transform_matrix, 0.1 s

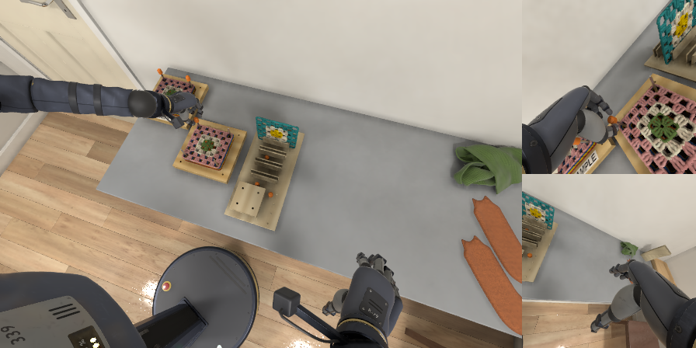R 432 -263 307, 0 0 -100, 100 0 0, 96, tips 15 -12 123, 21 106 124, 4 106 125, -13 107 122, -28 104 102. L 545 370 103, 4 1 -100, -99 -10 -4, 10, tips 16 -29 124, 15 -64 125, 7 -43 74, -10 -40 66, -21 -39 60. Base. Camera 368 -139 794, 23 27 -93, 67 -74 -5
right matrix: 0.001 1.000 -0.001 0.432 1.000 -0.001 0.000 -0.263 0.000 -0.001 -1.000 0.307; gripper: 0.096; thumb: 0.015 -0.012 0.123; index: 0.021 0.106 0.124; middle: 0.004 0.106 0.125; ring: -0.013 0.107 0.122; little: -0.028 0.104 0.102
left matrix: 0.097 -0.995 0.036 0.545 -0.995 -0.097 0.006 0.370 -0.002 -0.037 -0.999 0.103; gripper: 0.010; thumb: 0.016 -0.029 0.124; index: 0.015 -0.064 0.125; middle: 0.007 -0.043 0.074; ring: -0.010 -0.040 0.066; little: -0.021 -0.039 0.060
base: 0.000 0.000 0.000

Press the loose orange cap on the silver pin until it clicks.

right matrix: 0.001 1.000 0.000 0.432 1.000 -0.001 0.000 -0.263 0.000 0.000 -1.000 0.307
left matrix: 0.097 -0.995 0.037 0.545 -0.995 -0.097 0.005 0.370 -0.002 -0.037 -0.999 0.103; gripper: 0.004; thumb: 0.015 -0.033 0.124; index: 0.015 -0.059 0.125
